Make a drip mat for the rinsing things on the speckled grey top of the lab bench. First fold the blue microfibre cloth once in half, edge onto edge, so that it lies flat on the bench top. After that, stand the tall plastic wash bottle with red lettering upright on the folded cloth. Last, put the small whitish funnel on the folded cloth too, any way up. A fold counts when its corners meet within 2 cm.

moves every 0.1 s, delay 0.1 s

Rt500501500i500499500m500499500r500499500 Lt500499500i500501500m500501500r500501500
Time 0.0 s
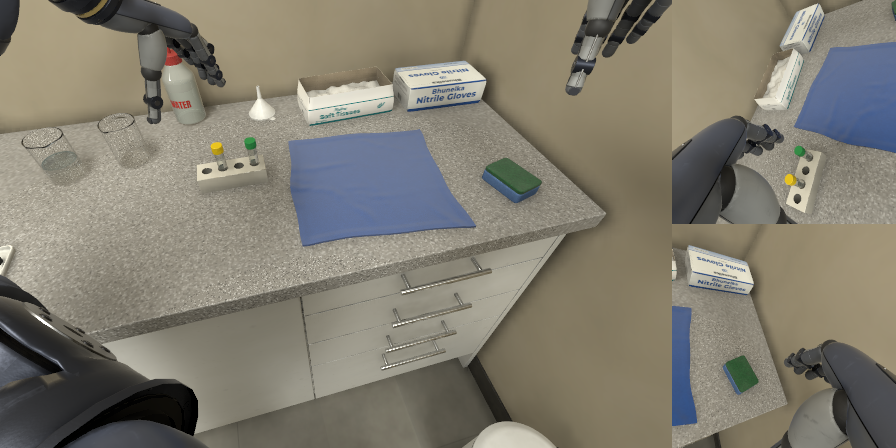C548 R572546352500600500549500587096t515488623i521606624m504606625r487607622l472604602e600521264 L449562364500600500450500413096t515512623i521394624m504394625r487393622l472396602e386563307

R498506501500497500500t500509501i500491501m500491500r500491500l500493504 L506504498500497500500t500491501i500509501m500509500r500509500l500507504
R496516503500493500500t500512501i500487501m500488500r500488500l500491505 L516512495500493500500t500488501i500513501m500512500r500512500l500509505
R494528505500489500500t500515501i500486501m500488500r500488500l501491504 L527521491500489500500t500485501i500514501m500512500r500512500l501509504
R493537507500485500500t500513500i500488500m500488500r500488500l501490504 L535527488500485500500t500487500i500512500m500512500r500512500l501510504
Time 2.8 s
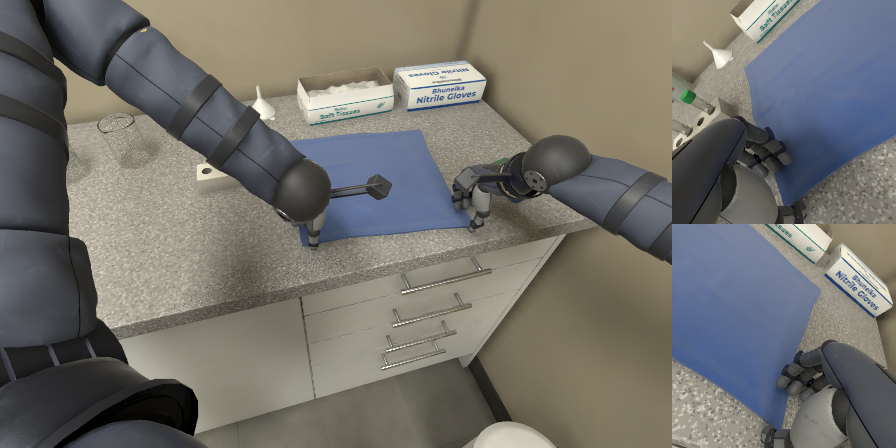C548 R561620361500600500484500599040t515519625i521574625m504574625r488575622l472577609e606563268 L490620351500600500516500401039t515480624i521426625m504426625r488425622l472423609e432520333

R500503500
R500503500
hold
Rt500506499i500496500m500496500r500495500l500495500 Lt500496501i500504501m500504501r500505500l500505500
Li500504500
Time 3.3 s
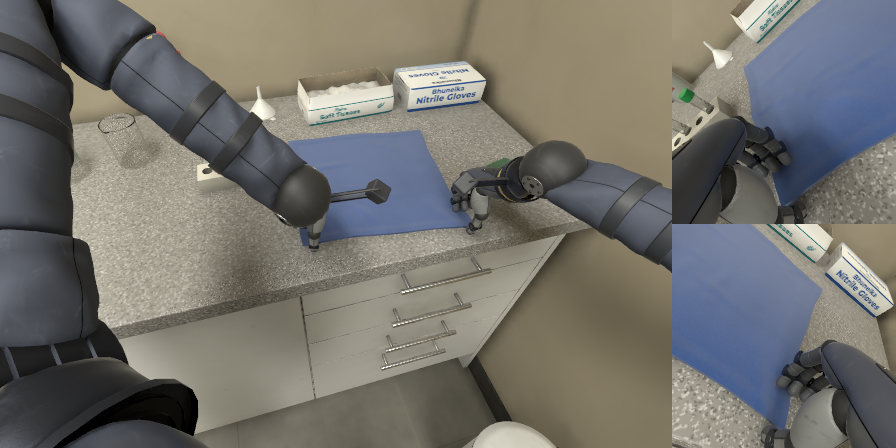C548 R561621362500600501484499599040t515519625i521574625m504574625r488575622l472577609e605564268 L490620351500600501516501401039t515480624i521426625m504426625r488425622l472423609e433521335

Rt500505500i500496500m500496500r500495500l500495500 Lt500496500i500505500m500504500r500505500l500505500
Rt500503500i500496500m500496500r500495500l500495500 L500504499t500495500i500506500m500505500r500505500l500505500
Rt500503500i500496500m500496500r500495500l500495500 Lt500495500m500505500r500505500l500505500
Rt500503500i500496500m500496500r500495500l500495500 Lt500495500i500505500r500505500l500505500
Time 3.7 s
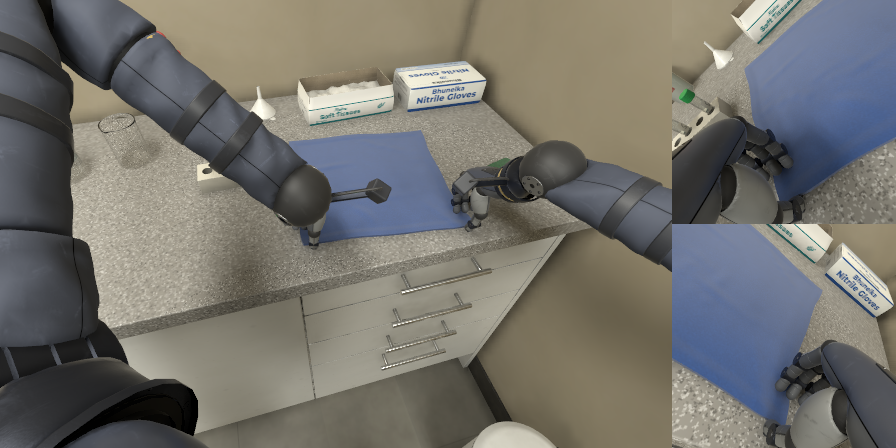C548 R561621362500600501484499599029t515525624i521570625m504569625r488567622l472570609e606564268 L490620352500600502516501401029t515475625i521431626m504431625r488432622l472430609e433521334

Rt500503500i500496500m500496500r500495500l500495500 Lt500495500i500506500m500505501r500505500l500505500
Rt500503500i500496500m500496500r500495500l500495500 Lt499495500i500506500r500505500l500505500
Rt500504500i500496500m500496500r500494500l500495500 Lt499495500i500506500m500505500r500505500l500505500
Rt500504500i500496500m500496500r500494500l500495500 Lt500494500i500507500m500506500r500505500l500505500
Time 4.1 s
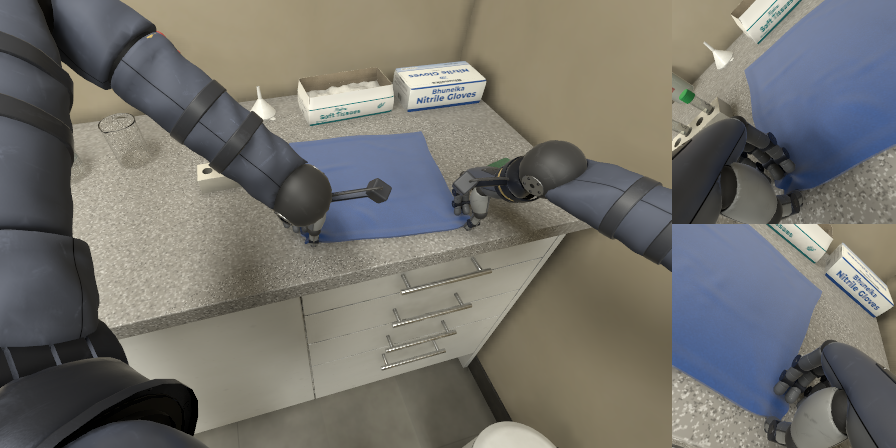C548 R561621362500600501484499599021t515529624i521565625m504564625r488561622l472563609e606564268 L490620352500600501516501401018t515469625i521436626m504436626r488439622l472437609e433521335

Rt500504500i500496500m500496500r500494500l500494500 Lt500494500i500507500m500505500r500505500l500506500
Rt500504500i500496500m500496500r500494500l500494500 Lt500493499m500505500r500505500l500506500
Rt499505500i500496500m500496500r500494500l501494500 Lt500493499i500501499m500505500r500505500l501506500
Rt499505500i500495500m500496500r500494500l501494500 Lt500493499m500505500r500506500l501506500
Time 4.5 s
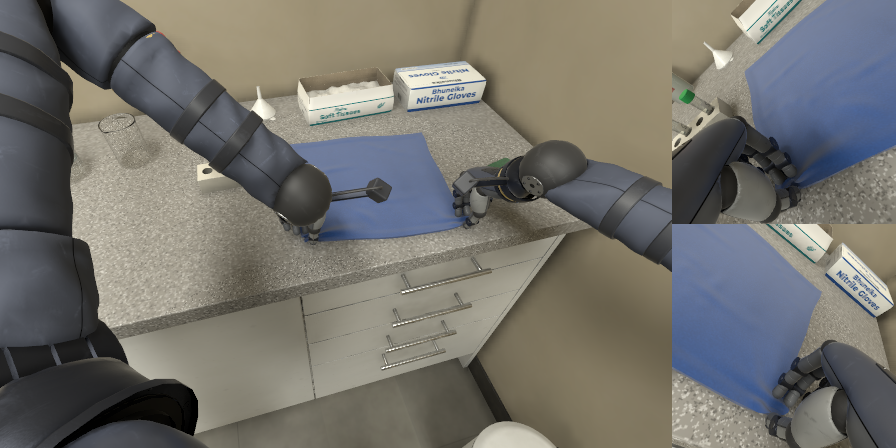C548 R561620362500600501484499599013t516533624i521561625m504560625r488553622l472556609e605564268 L490620352501600501516501401008t515464625i521442626m504442626r488445622l472444609e433521335

Rt499505500i500495500m500496500r500494500l500494500 Lt500493499m500506499r500506500l500506500
Rt500506500i500495500m500496500 Lt500494498i500505499m500502499r500502500l500501500
Rt500506500i500495500m500496501 Lt501488495i500509498m500504498
Rt500507499i500494500m500495500 Lt501482493i500511497m500505498
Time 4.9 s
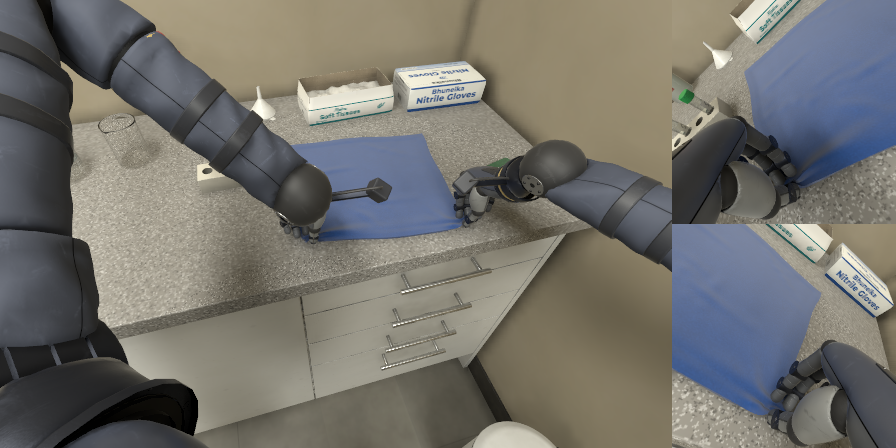C548 R561620362500600501484499599005t515537625i521556626m504556625r487547622l472550609e605564269 L490620352500600501516501401004t516461625i521442626m504444626r487450622l472449609e433521335

Rt500509499i500494500m500495500 Lt501483494i499511497m500506498
Rt500505499i500493499m500494500 Lt501484494i499510496
Ri500493498m500493499
Rt500510497m500497498 Lr500501500l500501500
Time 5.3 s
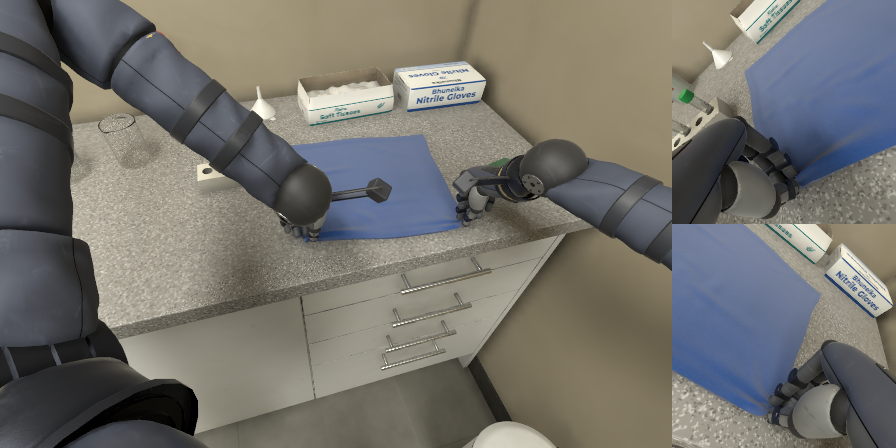C548 R561620362500600501484499599000t515537626i521552626m504552627r487547622l472549609e605564269 L490620352501600501516501401000t516459624i521443626m504445625r487449622l472448610e433521335

Rt501518494i499492497m500496497
Rt501524492i499489496m501495497 Lt501484494
R501502499t501524491m501494497 L499502498
R501491495 L499491495
R502480490t501520492i498490496 L501479490
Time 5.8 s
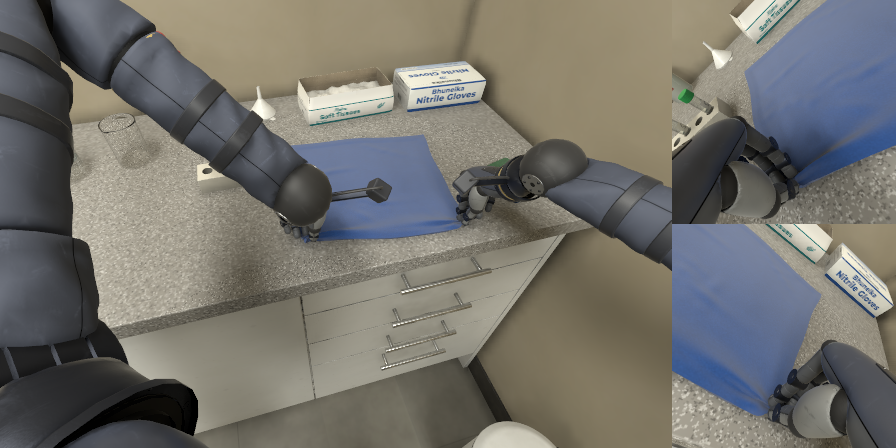C548 R561620361500600501484499599000t516542625i522549625m504552626r487547622l472549609e606564268 L490620351500600501516501401000t516458624i521443626m504445625r487450622l472449610e433520335

R504471481 L503471481
R504469473t503516494 L504470474
R504476473 L504477474e498492495
R504486479 L503486479e497502500
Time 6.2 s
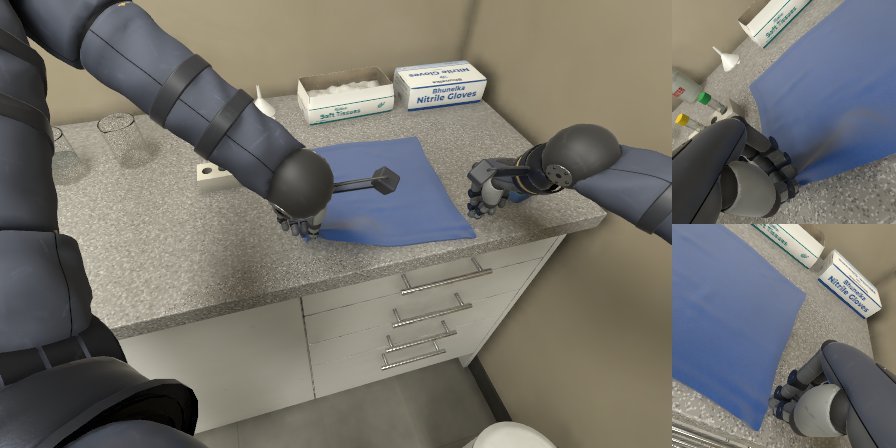C548 R562610354500600500484500599000t513546624i521549625m504550625r487547622l472549609e612558263 L491610344501600500516500401000t516458624i521442626m504445625r487450622l472449609e431514330

R502495490t502501500i500499500m500500499r500504500l501504500 L501495489e498505502
R500499498t502500500m500500499 Li500511496e499503501
Rt502502499m500499500l500503500
Rt502502499m500499500
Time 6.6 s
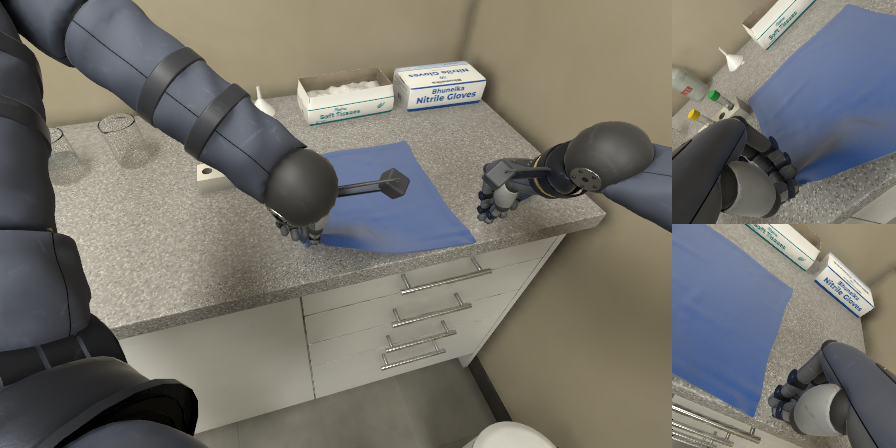C548 R563606348500600500484500599000t513544624i522551626m504551625r488549622l473552609e615556259 L492606338500600500516500401000t516458624i521442626m504446625r487450622l472449609e430515330

Rt502501499i499499499
Rt501500500i500499500m500500499
Rm500501500
Rt501502499m500501500
